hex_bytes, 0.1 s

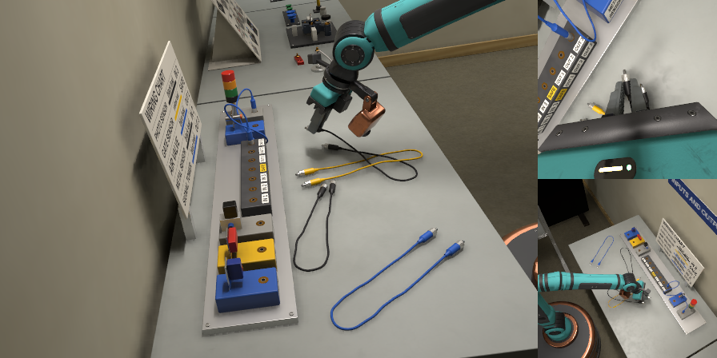R 34 559 1181, -42 88 22, 61 10 78, 12. Camera 627, -7 50 86, 99 14 0

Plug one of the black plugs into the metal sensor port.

86A82D7ED82F7DC8CBFF3
